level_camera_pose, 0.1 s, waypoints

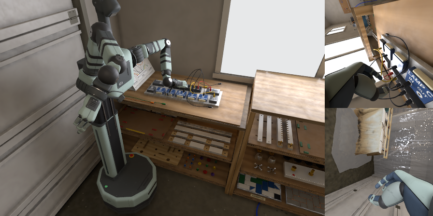R -290 468 547, -64 77 -3, 5 0 -100, 11, tips 13 22 104, 13 56 105, 6 37 62, -8 34 55. L 141 844 1459, 17 59 79, -98 6 17, 12, tips 12 -22 104, 13 -57 105, 6 -37 62, -8 -34 55. Base. Camera 996, -2 58 81, 100 3 0
R427617387436577497505500400011t500500500i500500500m500500500r500500500 L535711615517559579402506517012t500500500i500500500m500500500r500500500 B500500500

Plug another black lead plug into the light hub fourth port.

R427617387436577497506501400012 L536709612517562576401511513011m500500499
